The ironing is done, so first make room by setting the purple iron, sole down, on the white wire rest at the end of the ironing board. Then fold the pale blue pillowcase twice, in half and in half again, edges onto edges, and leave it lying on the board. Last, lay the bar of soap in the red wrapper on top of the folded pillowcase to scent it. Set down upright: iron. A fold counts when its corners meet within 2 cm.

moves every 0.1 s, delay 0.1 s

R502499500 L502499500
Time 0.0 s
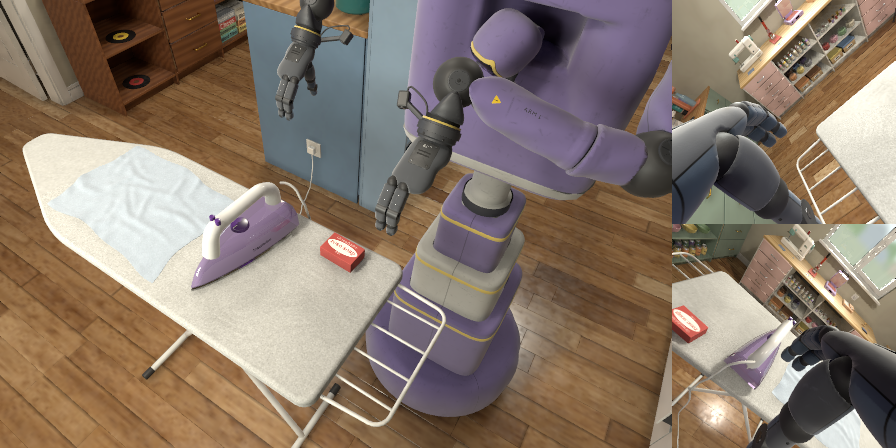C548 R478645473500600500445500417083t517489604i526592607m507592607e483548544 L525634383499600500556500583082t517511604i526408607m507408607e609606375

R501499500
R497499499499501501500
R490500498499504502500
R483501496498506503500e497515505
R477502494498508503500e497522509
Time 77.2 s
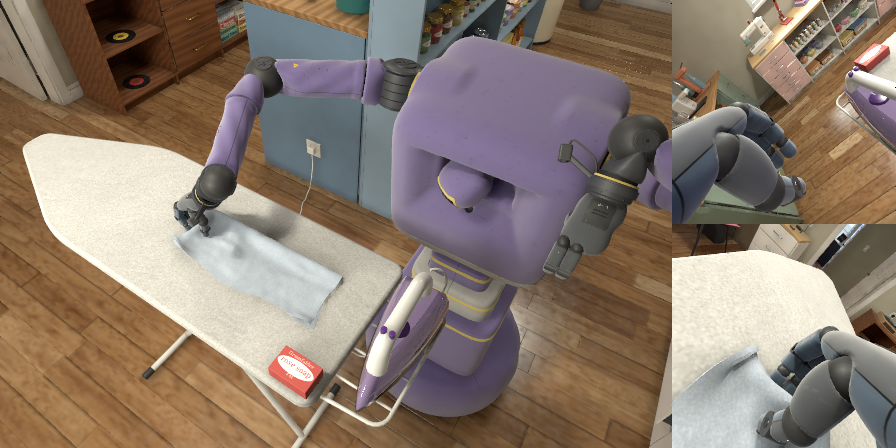C548 R416705434500600499416501555023t516510605i526549607m507549607e458641492 L586644362500600500555500583021t517478606i526442606m507442606e664625351

Ri500495500m500495500
Ri500495500m500495500
Ri500495500m500495500
Rt500506500i500499500m500499500
Rt501511499i500497498m500499499
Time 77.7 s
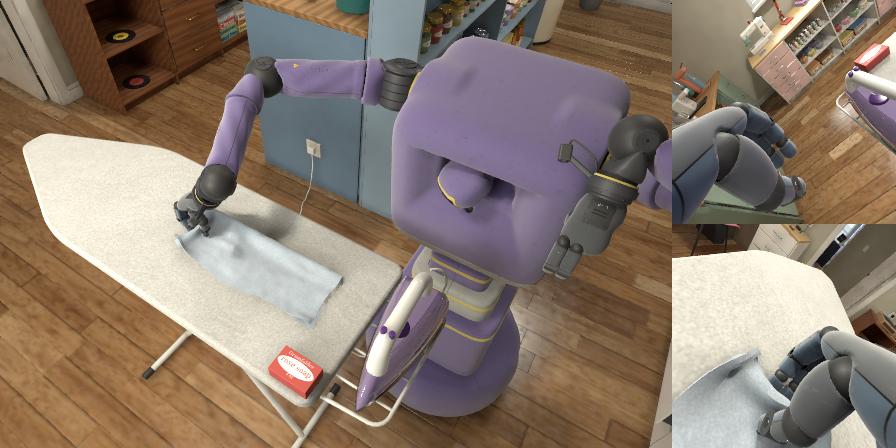C548 R416705434500600499416501555017t516510605i526542607m507542607e458641492 L586643362500600500555500583021t517478606i526442606m507442606e664625351

Rt501514499i500496498m500498499
hold
hold
Rt501510499i500496499m500498500
Rt501510499
hold
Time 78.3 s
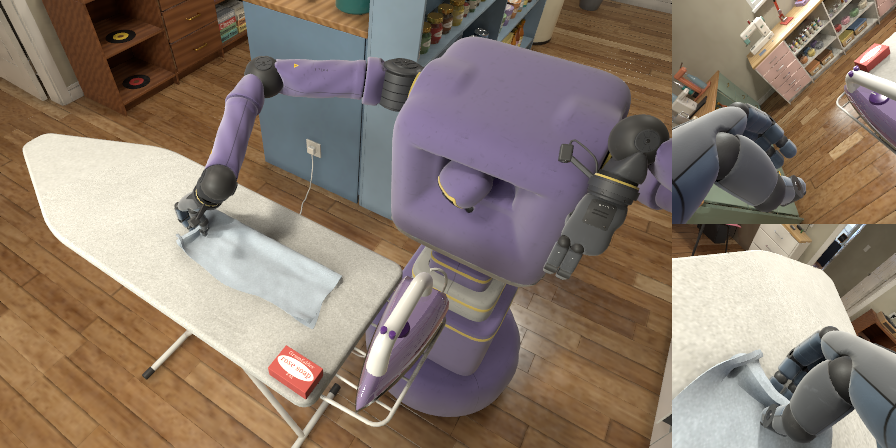C548 R417705433500600499416501554005t517518605i526539605m507539605e458641492 L586644362500600500555500583021t517478606i526442606m507442606e664625351

Rt501509499
hold
Rt501509499
R501498503
R503489501
R505480498
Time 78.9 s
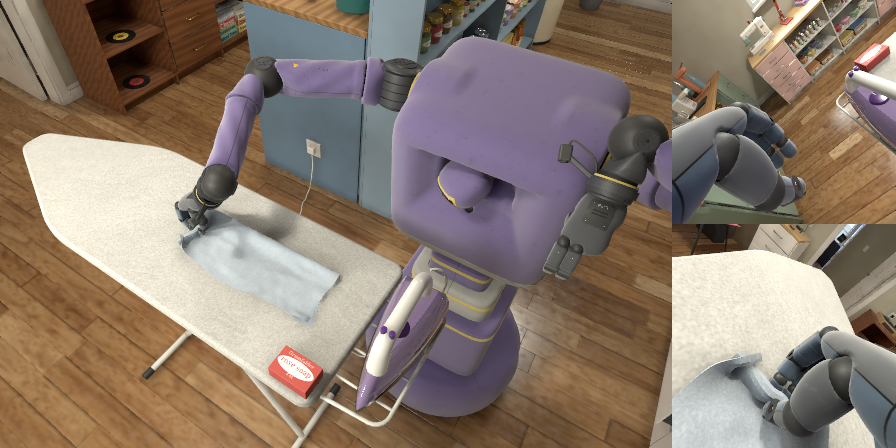C548 R417704434500600499416501555000t517523605i526538605m507538605e458641492 L585644362500600500555500583021t517478606i526442606m507442606e664625351

R508475496t500506499
R511475494m500499500
R514476492
R518476489i500497499
R523473486e502486486
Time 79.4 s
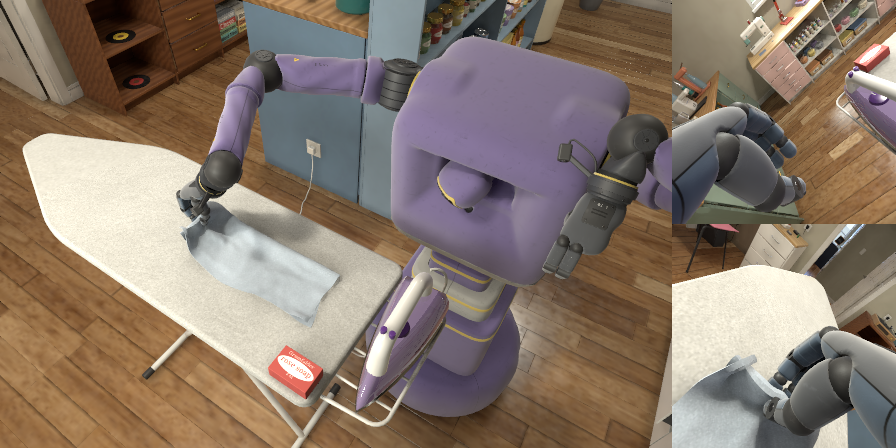C548 R423691430500600499416500555000t517524605i526539606m507539606e459637491 L585643362500600500555500583021t517478606i526442606m507442606e664625351

R527473483
R529475482
R531480481
R533484480e506484476 Le499502499
R529489482e507484478
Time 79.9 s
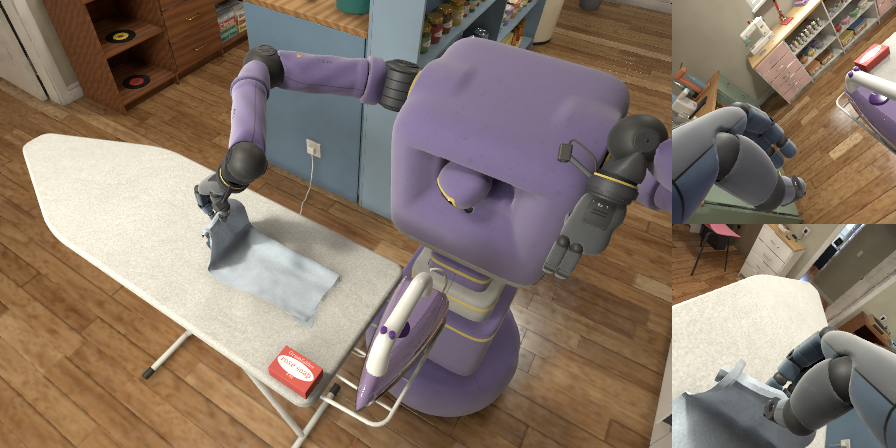C548 R439679419500600500416500555000t517524606i526538606m507538606e461629482 L585643362500600500555500583021t517478606i526442606m507442606e664625351

R523492486e507486482
R514496492e505492487 Le500498501
hold
hold
R501499501
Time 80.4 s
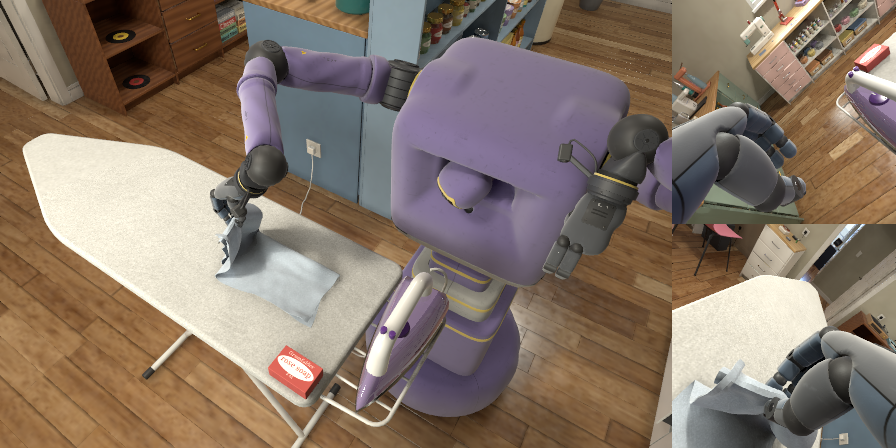C548 R445677415500600500416500555000t517524606i526538606m507538606e463625478 L585643362500600500555500583021t517478606i526442606m507442606e665625352

hold
hold
hold
hold
hold
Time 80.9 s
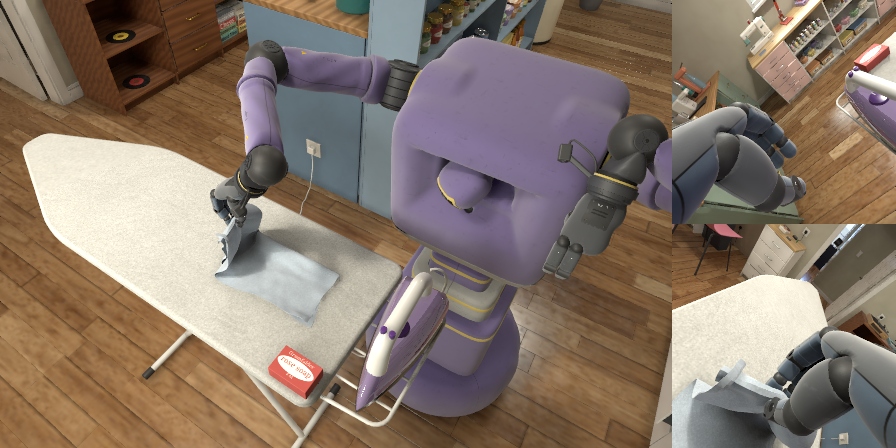C548 R445678415500600500416500555000t517524606i526538606m507538606e463625477 L585644362500600500555500583021t517478606i526442606m507442606e665625352

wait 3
R509505494
R518511486
R525516480
R529518478
R529518480e509504471
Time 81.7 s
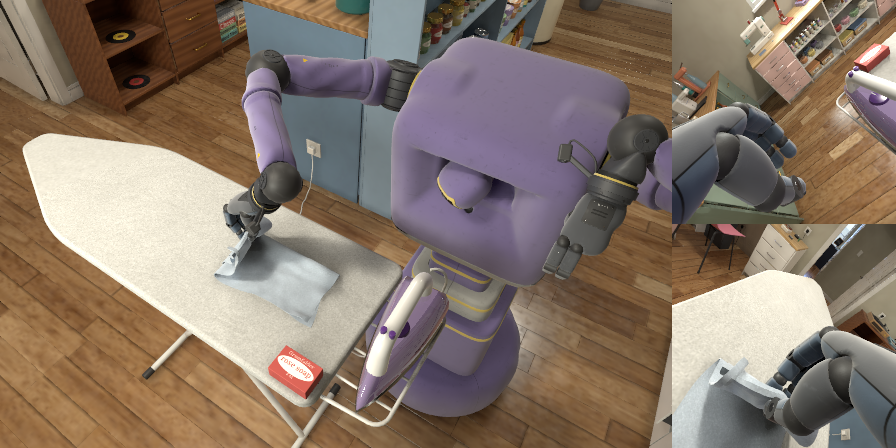C548 R455684407500600500416500555000t517524606i526538606m507538606e465628468 L585644362500600500555500583021t517478606i526442606m507442606e665625352

R526517483
R524517484
R523517486
R521514488
R518512490
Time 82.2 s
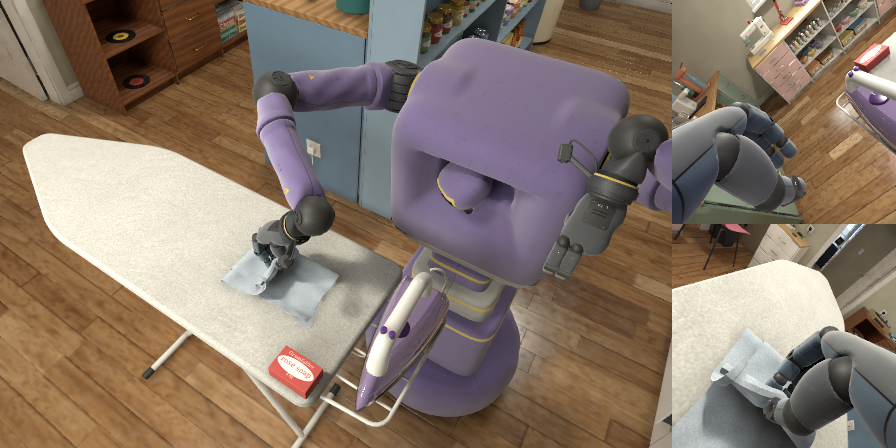C548 R468694398500600500416500555000t517524606i526538606m507538606e470631455 L586644362500600500555500583021t517478606i526442606m507442606e665625351

R515510491
R513509492
R513508493
R513508493
R513508493
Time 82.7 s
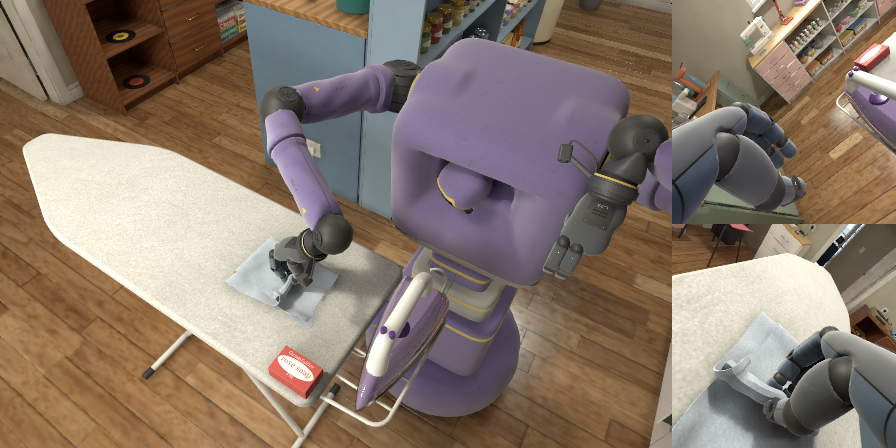C548 R476700393500600500416500555000t517524606i526538606m507538606e473635448 L586644362500600500555500583021t517478606i526442606m507442606e665625351

R511507494i500498499
R507503496t500502499i500505500m500506501
Rt500495500i500518502m500517502
Rt500491500i500524501m500526502
Rt500490501i500518500m500519500
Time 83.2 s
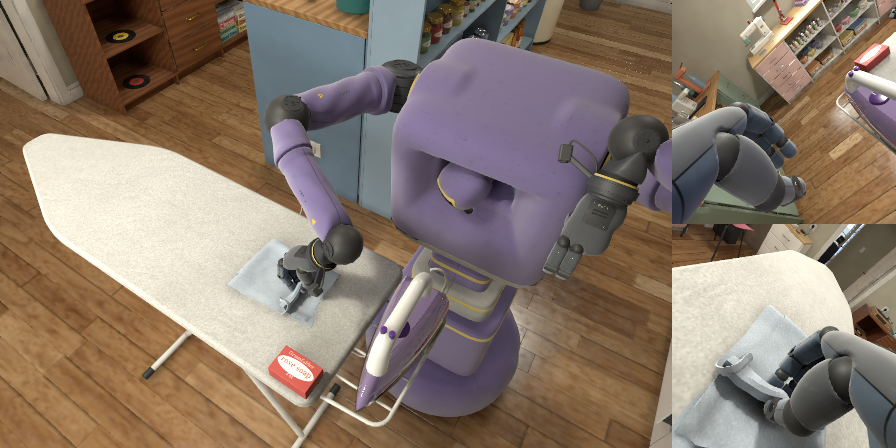C548 R479702391500600500416500555017t517521605i526553608m507553608e475637446 L586644362500600500555500583021t517478606i526442606m507442606e665625351

Ri500513499m500512499
Rt500497500
hold
Ri500501500m500501500
hold
R501499501
R504501499497500496500
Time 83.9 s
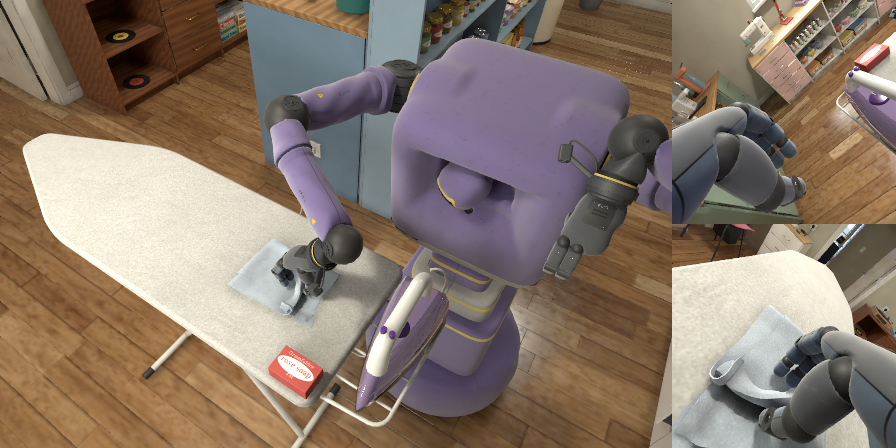C548 R479702391500600500416500555035t517515606i526566607m507566607e475637446 L586644362500600500555500583021t517478606i526442606m507442606e665625351

R508502496495500493500e499502501
R511501494497500495500e504500495
R513498492499500498500
R514498490
R513498490
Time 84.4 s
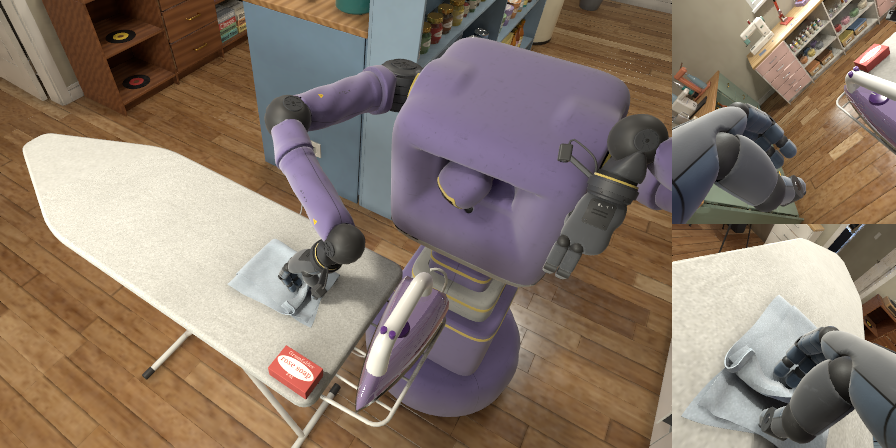C548 R484703387507600496417508555036t517515606i526566607m507566607e477637443 L586644362500600500555500583021t517478606i526442606m507442606e665625352

R513498492
R513498493
R513498493
R511499493
R508502496
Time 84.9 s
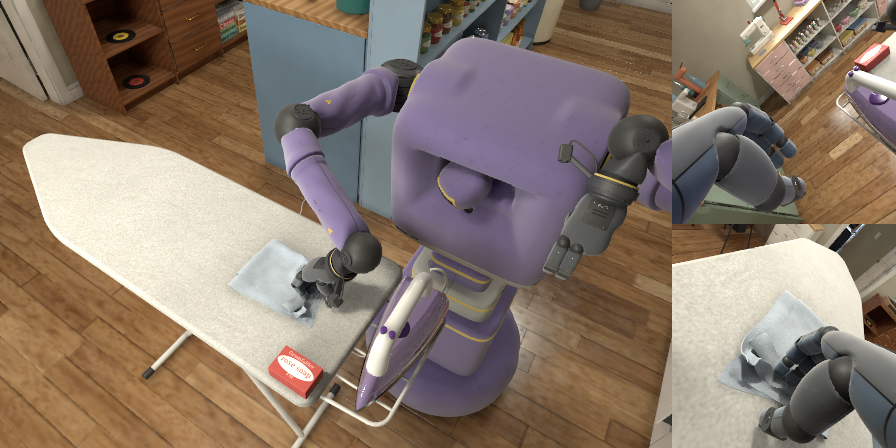C548 R491702382507600496417508555036t517515606i526566607m507566607e482638438 L586644362500600500555500583021t517478606i526442606m507442606e665625352

R504504499
R502504500
R501504500
R501504501
hold
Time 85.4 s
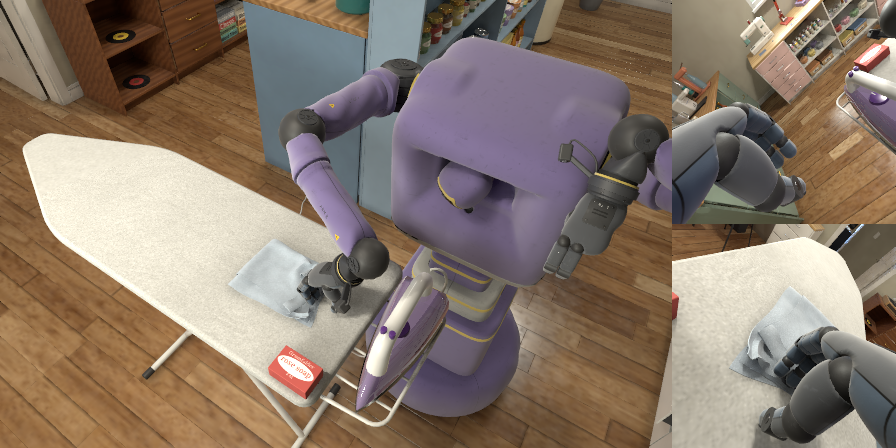C548 R493704381506600496417508555036t517515606i526566607m507566607e483639437 L586643362500600500555500583021t517478606i526442606m507442606e665625352

hold
R502494500t500493500i500508500m500508500
R502484499i500510500m500510500e503486500
R499477497498500497500i500508500m500508500e503477502
R496475495496500495500i500502500m500502500
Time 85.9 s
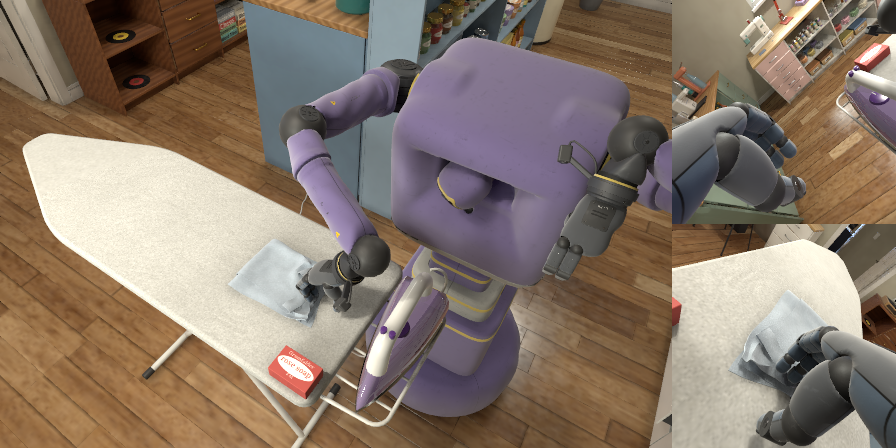C548 R493698380508600495417510554050t517509606i526574607m507574607e484633437 L586644362500600500555500583021t517478606i526442606m507442606e665625352

R492479491495500494500i500499500m500499500
R490485490495500493500
R493491494497500495500
hold
hold
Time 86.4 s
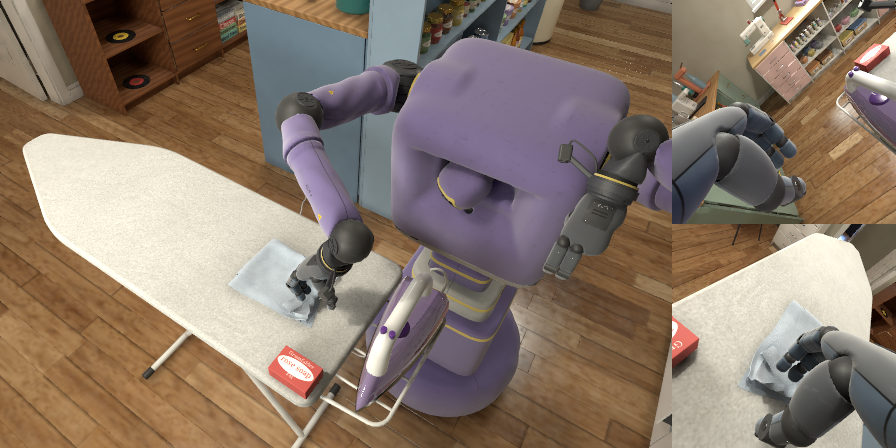C548 R490692376517598489418521554050t517508606i526574607m507574607e482631439 L586644362500600500555500583021t517478606i526442606m507442606e665625352

R500499501
R498499501499501500500
R489500503497501500500
R479502505494501501500
R472503506492502501500
R470503505492502501500
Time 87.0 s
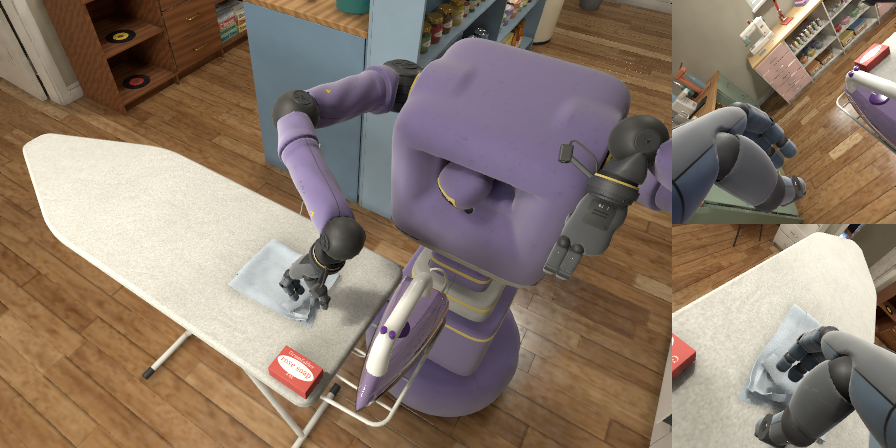C548 R483693376516597483419523554050t517508606i526574607m507574607e477632445 L586644362500600500556500583021t517478606i526442606m507442606e665625352

R478505504495501501500
R487509503498500501500e496504505
R494512502499500501500e499505500
R498513502e500507498
R502511500e502507496
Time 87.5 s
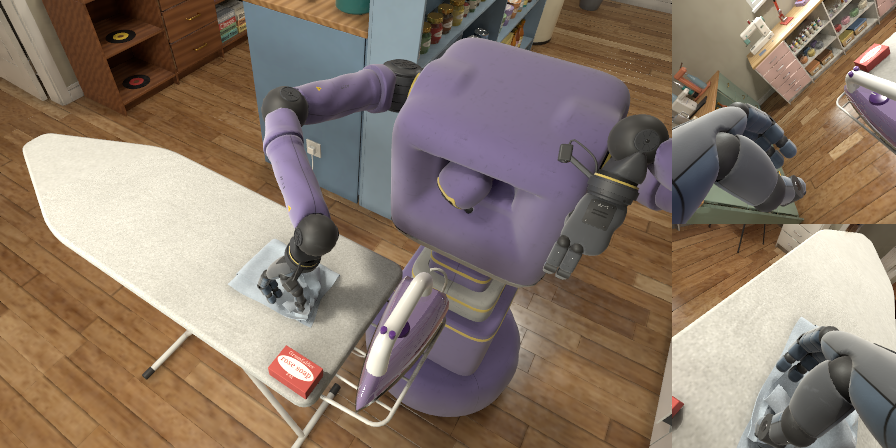C548 R474698377515596476419526553050t517508606i526574607m507574607e474635448 L586644362500600500555500583021t517478606i526442606m507442606e665625352

R504507498
R506503497
R507500497
R508498496
R508498496
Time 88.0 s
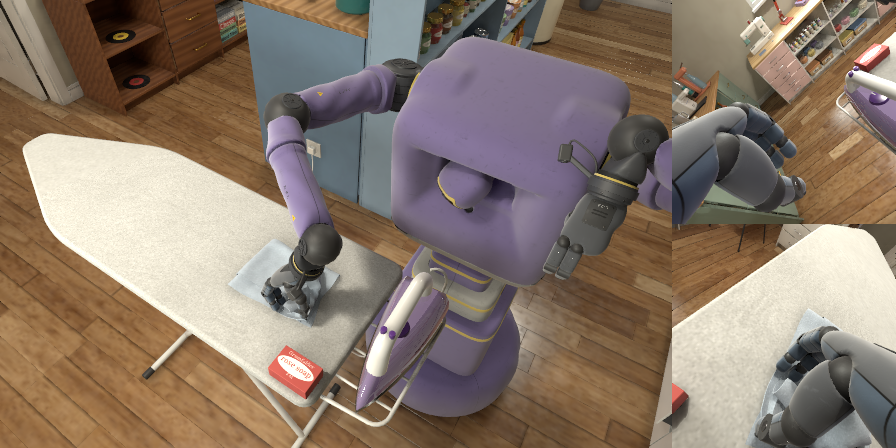C548 R477701376514596476419525553050t517508606i526574607m507574607e476636445 L586644362500600500555500583021t517478606i526442606m507442606e665625352

R508498496
R508498496
R509498496
R509497496
R508497496
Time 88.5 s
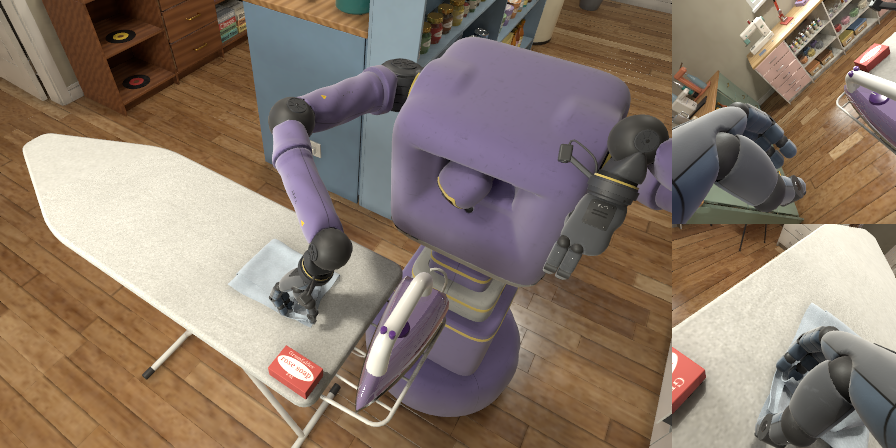C548 R481701373515596476419526553050t517508606i526574607m507574607e479636442 L586644362500600500555500583021t517478606i526442606m507442606e665625352

R507497496
R505497498
hold
hold
hold
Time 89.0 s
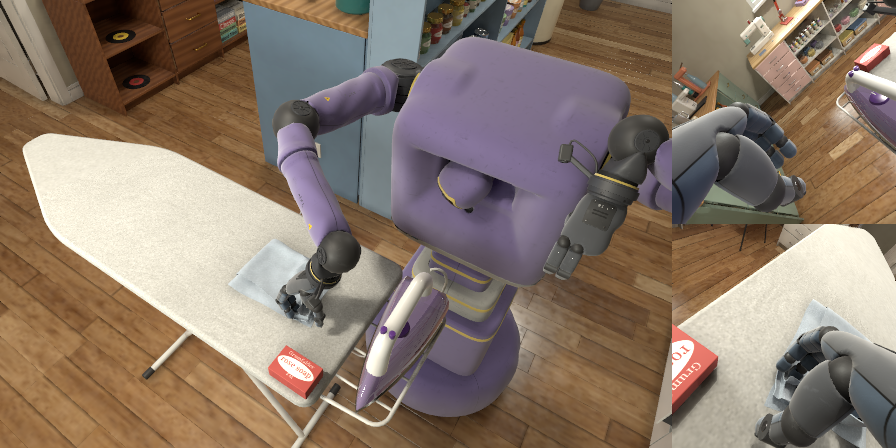C548 R484700371514596476419525553050t517508606i526574607m507574607e480636440 L586644362500600500555500583021t517478606i526442606m507442606e665625352

hold
hold
R499499502
hold
hold
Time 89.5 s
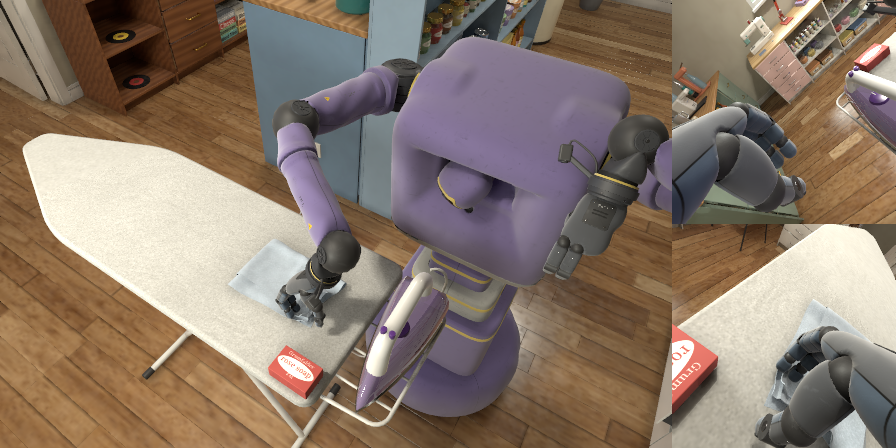C548 R484700371514596476419526553050t517508606i526574607m507574607e480636441 L586644362500600500555500583021t517478606i526442606m507442606e665625352

R500499502
hold
R500498501
R503496499
R506494498
R508494497
R509495497
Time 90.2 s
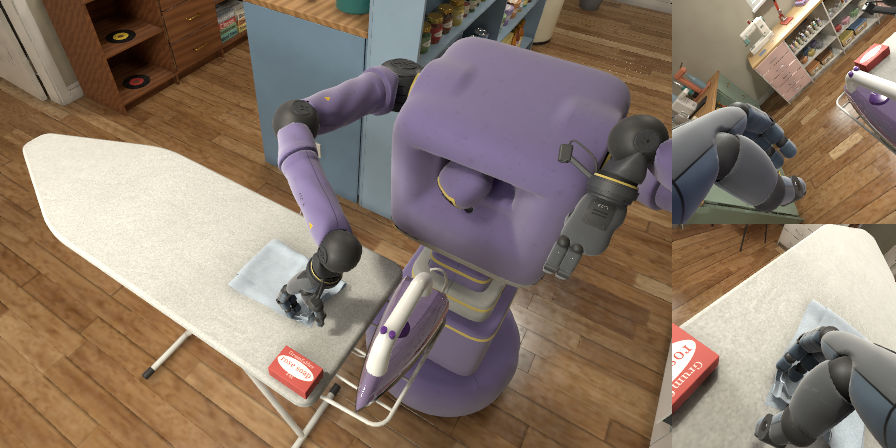C548 R485699370514596476419526553050t517508606i526574607m507574607e481636440 L586644362500600500555500583021t517478606i526442606m507442606e665625352

R508498498
R507501498
R505504499
R503505500e503501497
R501505501
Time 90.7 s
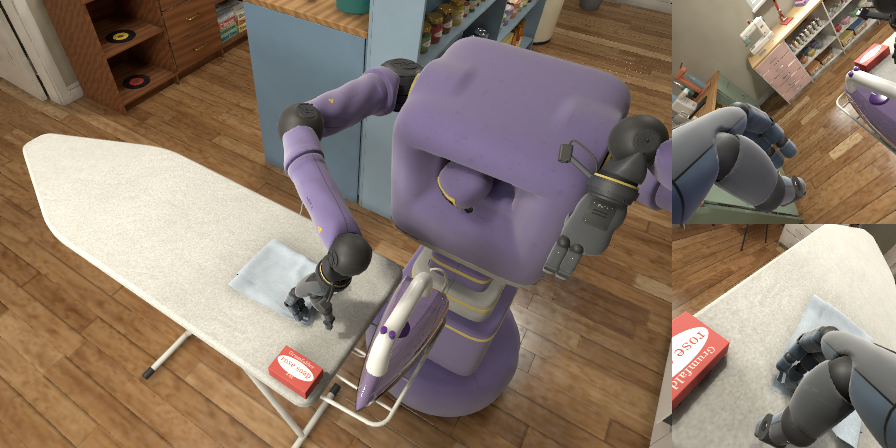C548 R489700369515596476419526553050t517508606i526574607m507574607e483636438 L586644362500600500555500583021t517478606i526442606m507442606e665625352

R501504501
R502502500
R503500500
R503499500
Rm500499500
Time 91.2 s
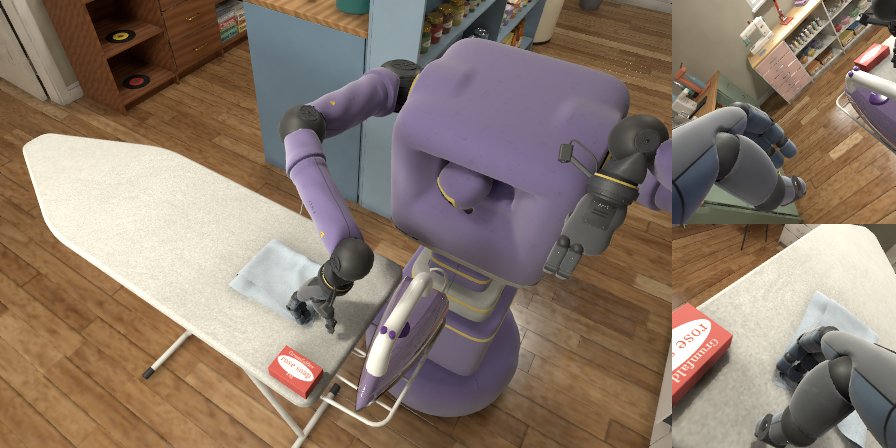C548 R490701368514596476419525553050t517508606i526573607m507573607e483637437 L586644362500600500555500583021t517478606i526442606m507442606e665625352

hold
hold
R500490501
R500480501
R500473501
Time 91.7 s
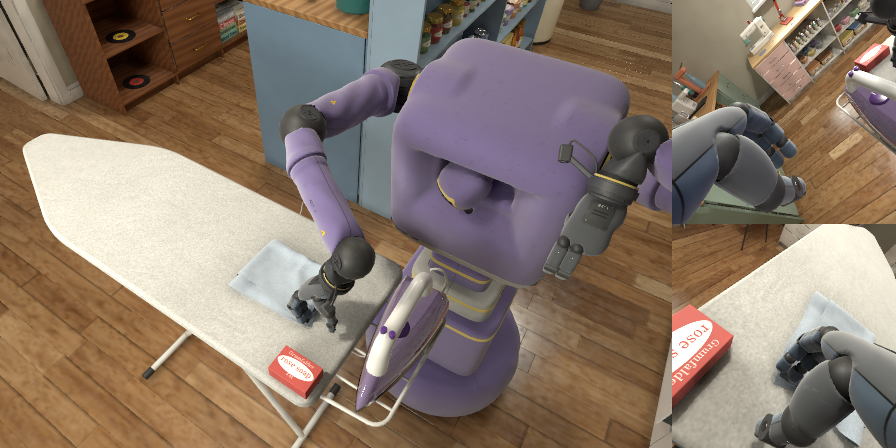C548 R490698368514596476419526553050t517508606i526573607m507573607e483635437 L586644362500600500555500583021t517478606i526442606m507442606e665625351

R500472502
R500475501
R500481501
R500488501
hold
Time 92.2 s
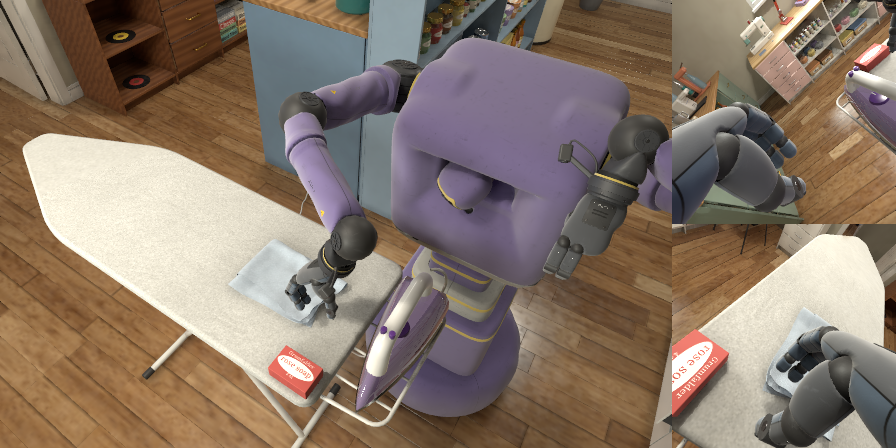C548 R490687368515596476419526553050t517508606i526573607m507573607e484630438 L586644362500600500555500583021t517478606i526442606m507442606e665625351

hold
hold
R499507507503500499500
R497514514506499499500e498504501
R496519517507498499500
R497518517507498498500
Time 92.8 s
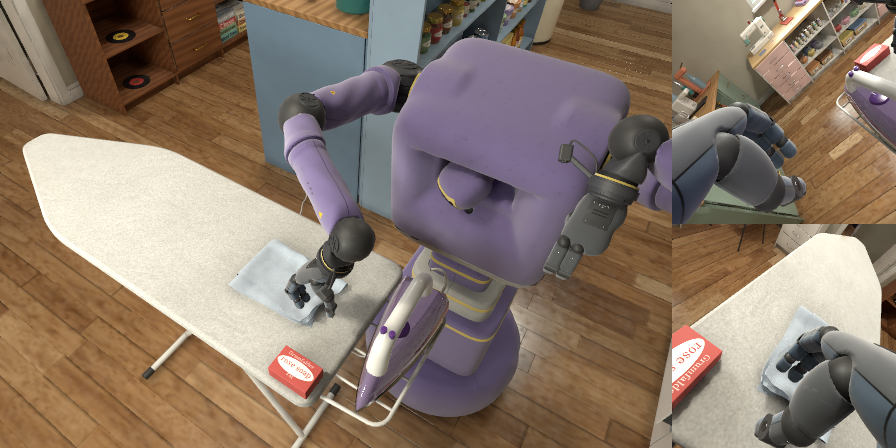C548 R489691372516597482419523554050t517508606i526573607m507573607e482631439 L586643362500600500555500583021t517478606i526442606m507442606e665625352

R498517513506499499500
R498513508
R499511505501500500500
R500510503
R501509501
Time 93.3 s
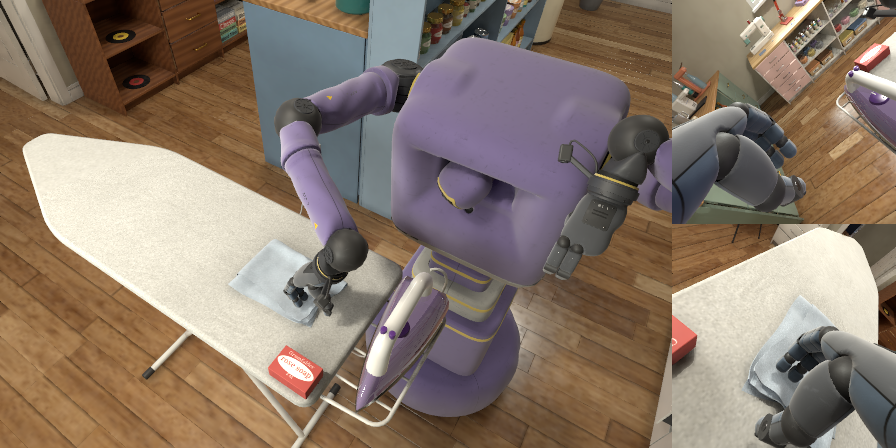C548 R488700377517598489418521554050t517508606i526573607m507573607e481636439 L586644362500600500555500583021t517478606i526442606m507442606e665625352

R503507500
R505503499
R506500499
R506498498
R506499498
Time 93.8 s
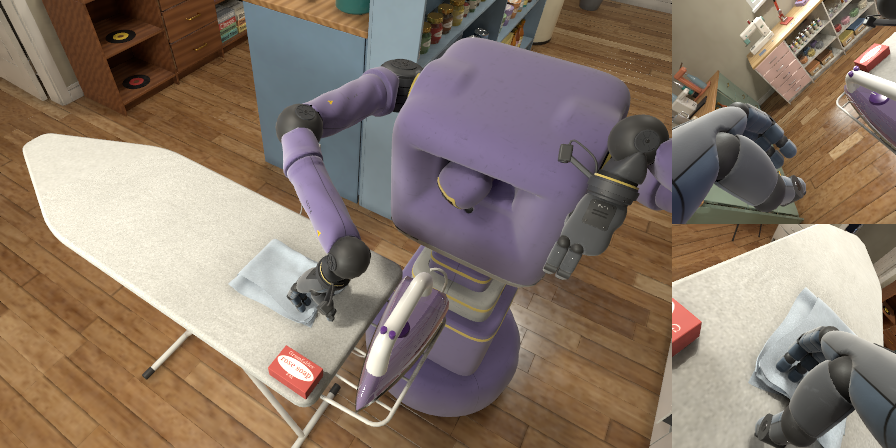C548 R490702376517598489419521554050t517508606i526573607m507573607e482637438 L586644362500600500555500583021t517478606i526442606m507442606e665625352

R504499499
R502499501
hold
hold
hold
R500487501
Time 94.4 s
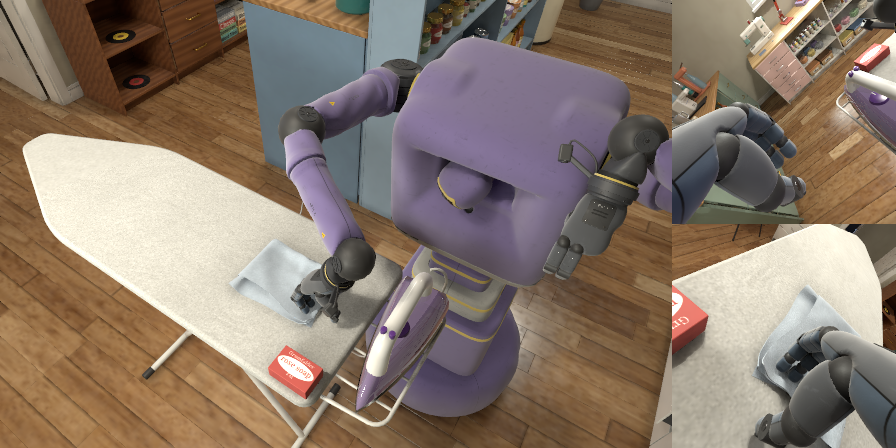C548 R491702375517598489419520554050t517508606i526573607m507573607e483637437 L586644362500600500555500583021t517478606i526442606m507442606e665625352

R500474501
R498466498e504483500
R495465494500498500500t500494500i500506500m500506500e506484499
R492474490500488502500t500486500i500515500m500515500e505489499
R490485487499478503500t500486500e503492499
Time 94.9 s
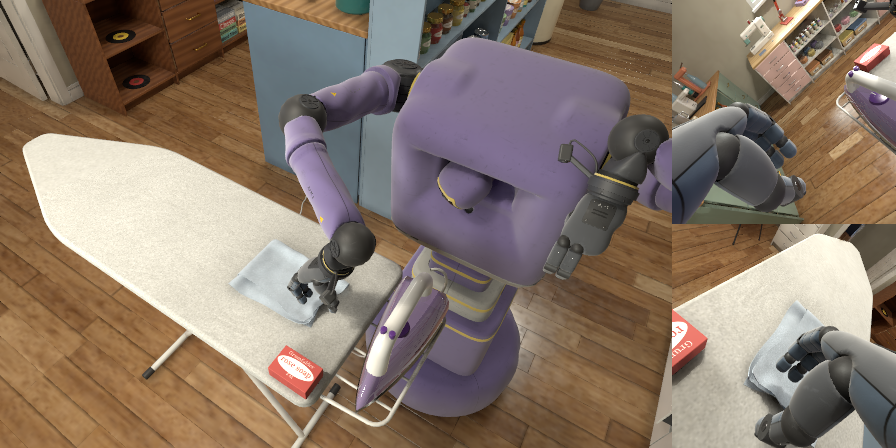C548 R490688373518598489417521551055t517505606i526576607m507576607e484630438 L586643362500600500555500583021t517478606i526442606m507442606e665625352

R490493485499472504500
R489495485499470505500
R489495486499469505500
R490495486499469504500
R490496486499470504500
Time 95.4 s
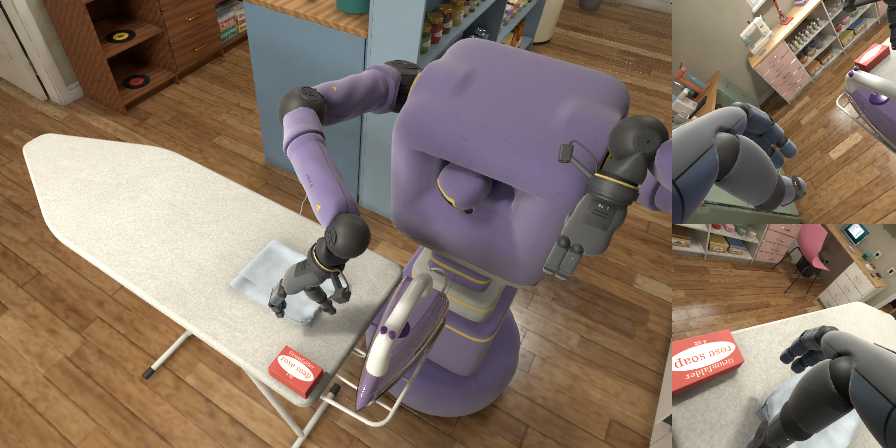C548 R484685364513599496401513500079t517493605i526588607m507588607e482628440 L586644362500600500555500583021t517478606i526442606m507442606e665625351

R490496486499470504500e495499506
R490495486499469504500
R490495486499469505500
R490496486499469505500
R490496486499470504500
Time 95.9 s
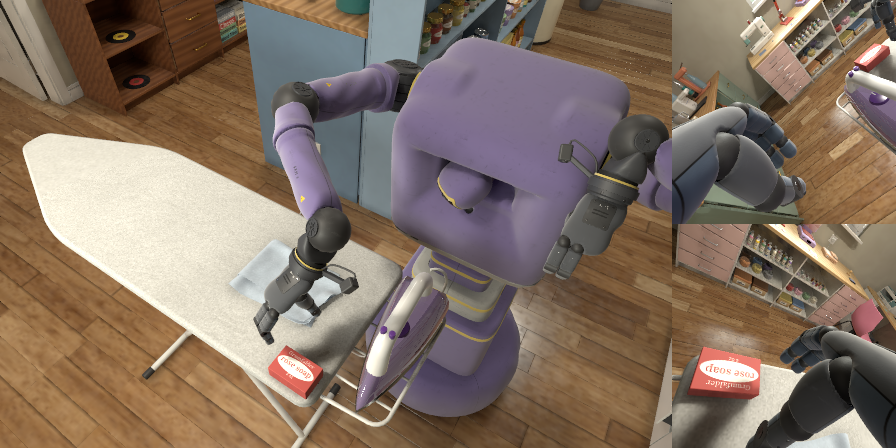C548 R478683356506600501417505445079t517493605i526588607m507588607e479629444 L586644362500600500555500583021t517478606i526442606m507442606e665625352

R491496487499472503500
R492496490499476503500e497507502
R495497495499486502500e500502499
R498498499499495501500e501500499
R501498501
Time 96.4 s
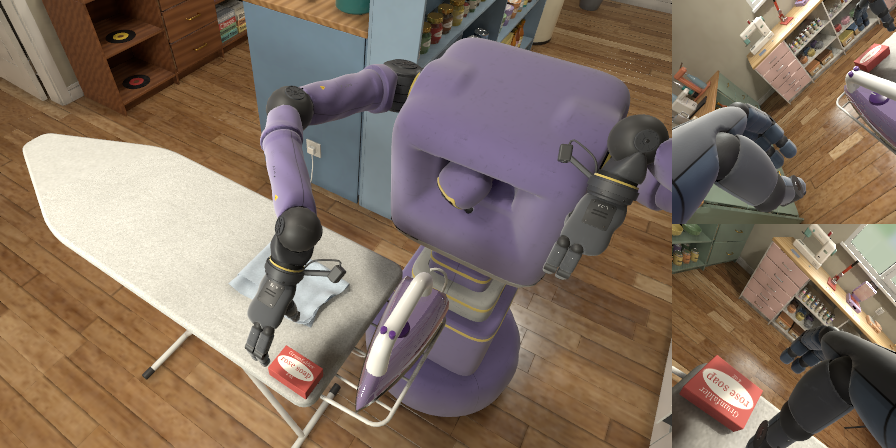C548 R473682350500600500445500417079t517493605i526588607m507588607e477631445 L586643362500600500555500583021t517478606i526442606m507442606e665625352

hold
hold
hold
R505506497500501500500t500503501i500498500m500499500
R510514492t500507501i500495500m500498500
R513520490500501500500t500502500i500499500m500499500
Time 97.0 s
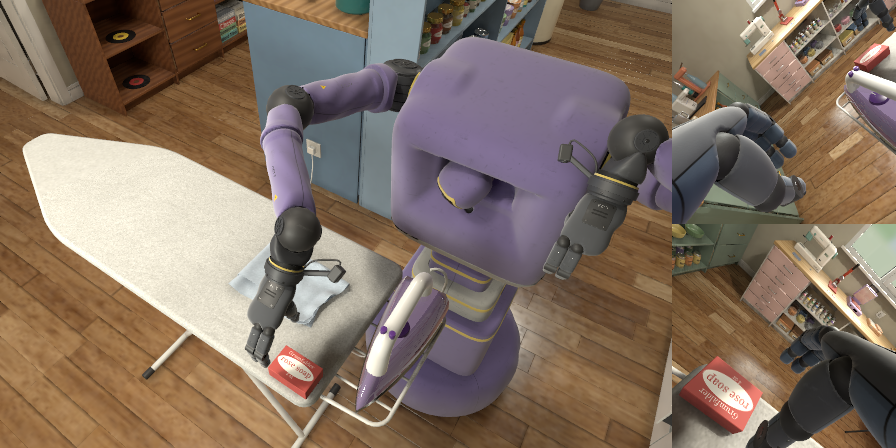C548 R475684349500600500445500417078t517494606i526587607m507587607e479633443 L586643362500600500555500583021t517478606i526442606m507442606e665625352

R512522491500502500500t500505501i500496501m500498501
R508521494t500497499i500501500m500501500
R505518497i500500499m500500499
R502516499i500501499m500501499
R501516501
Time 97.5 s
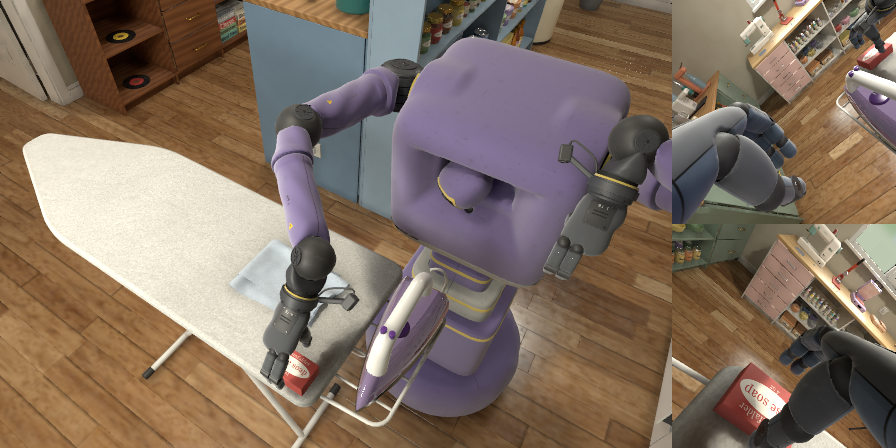C548 R479696344500600500443500418074t517496606i526586606m507586606e482639438 L586644362500600500555500583021t517478606i526442606m507442606e665625352

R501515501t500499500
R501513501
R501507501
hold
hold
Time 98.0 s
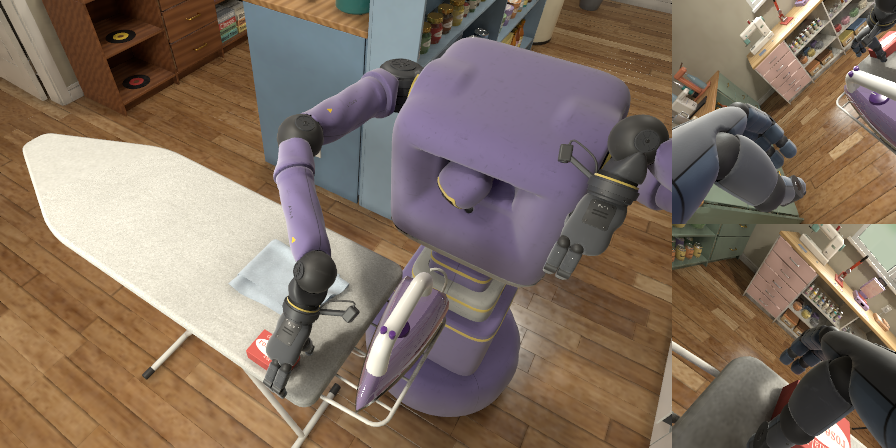C548 R479703344500600500443500418076t517494606i526586606m507586606e482642437 L586644362500600500555500583021t517478606i526442606m507442606e665625352

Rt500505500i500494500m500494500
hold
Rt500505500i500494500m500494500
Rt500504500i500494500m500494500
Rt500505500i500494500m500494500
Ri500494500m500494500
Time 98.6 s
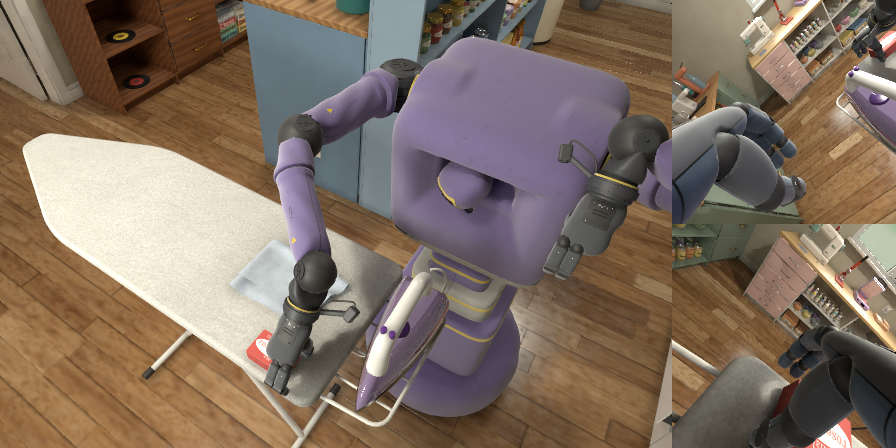C548 R479703344500600500443500418061t517501606i526578606m507578606e482642437 L586644362500600500555500583021t517478606i526442606m507442606e665625352

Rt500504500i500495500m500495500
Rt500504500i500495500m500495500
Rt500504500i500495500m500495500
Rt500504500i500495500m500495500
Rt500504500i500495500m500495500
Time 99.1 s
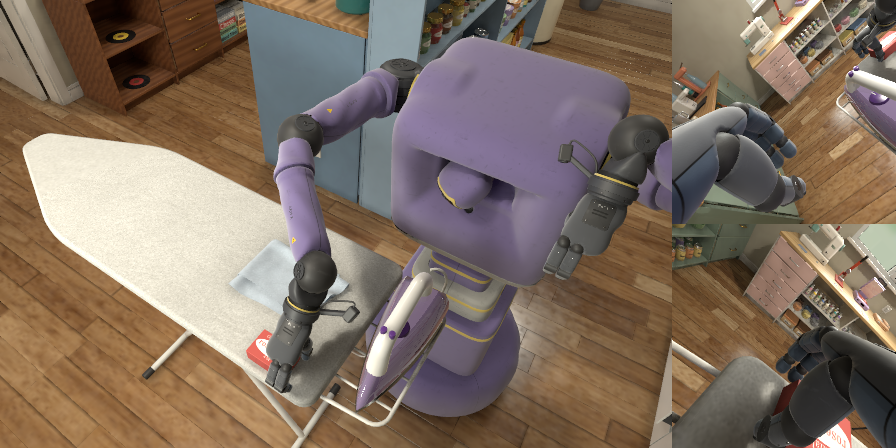C548 R479702344500600500443500418048t517507606i526570606m507570606e482642437 L586644362500600500555500583021t517478606i526442606m507442606e665625352

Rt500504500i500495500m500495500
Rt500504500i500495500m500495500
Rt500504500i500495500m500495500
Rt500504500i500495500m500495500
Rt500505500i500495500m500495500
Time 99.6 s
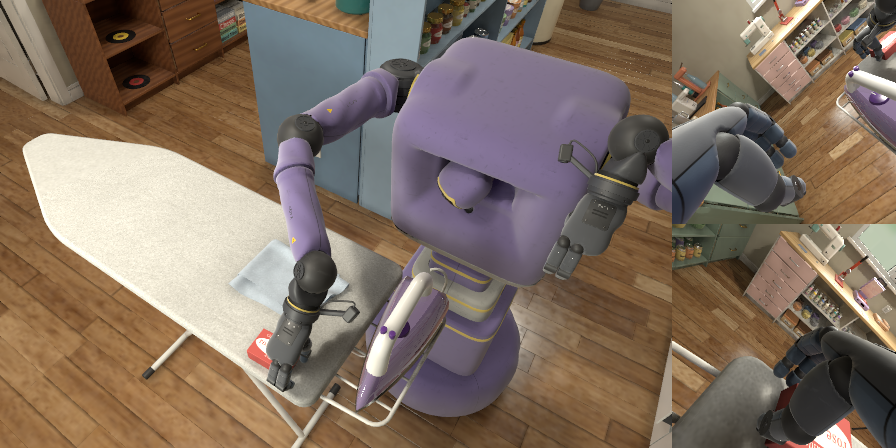C548 R479702344500600500443500418035t517512606i526563606m507563606e482642437 L586644362500600500555500583021t517478606i526442606m507442606e665625352

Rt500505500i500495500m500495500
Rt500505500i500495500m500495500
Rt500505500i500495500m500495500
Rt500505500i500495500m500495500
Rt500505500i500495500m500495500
